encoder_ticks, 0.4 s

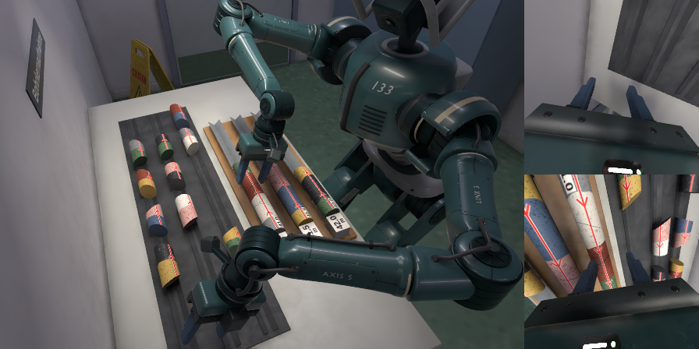R joints 111 16 -107 115 -95 74 9, 406 -10 98, 32 0 -95, 95 0 32, 51. L joints 94 53 -93 85 77 -66 -55, 620 322 115, 49 -1 -87, -87 -1 -49, 56. Torso joints 308. Base. Camera 623 591 732, -27 -66 -70, -92 39 -1
3312,2234,828,3356,964,2891,2149,51,3122,2648,987,3010,2919,1301,1426,56,308,0,0,2048

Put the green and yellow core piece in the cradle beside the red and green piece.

3279,2040,828,3158,893,2891,2173,51,3122,2648,987,3010,2919,1301,1426,56,308,0,0,2048
